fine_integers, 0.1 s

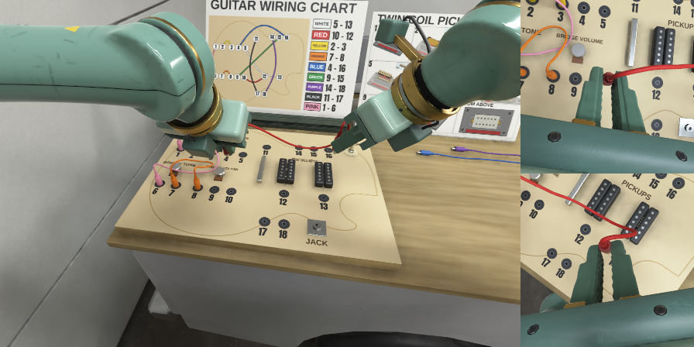R 510 -131 172, 46 34 -82, 60 -80 0, 10. L 533 60 149, 56 -13 -82, -23 -97 1, 11. Base. Head 0 43. Camera 188 0 407, 73 0 -68, 0 -100 0
51003,-13057,17248,-26861,-8905,-8446,1012,53347,6029,14938,29112,-3296,9120,1069,0,0,0,13,7520

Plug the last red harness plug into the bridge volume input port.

51001,-13057,17252,-26861,-8906,-8448,10,53308,6023,14581,29111,-3295,9121,0,-1,0,0,8,7518
